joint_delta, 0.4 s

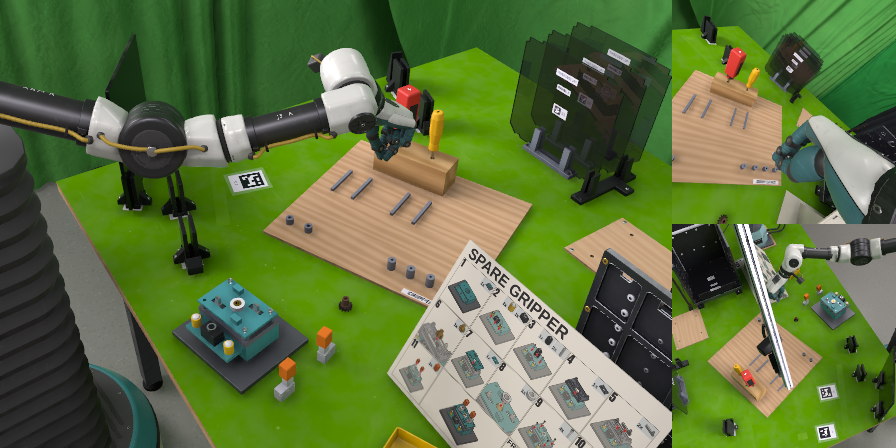R joints 60 33 37 -148 67 153, 666 -437 320, 1 0 -100, 100 -2 1, 0, tips 15 44 123, 24 48 125, 6 48 124, -10 42 58, -21 41 53. Torso joints 451. Base. Camera -92 -1220 1088, 48 58 -66, 78 -62 3

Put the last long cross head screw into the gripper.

R386540633604545462500t501503499i499499500m500498499r500500501l500499501 B500500500
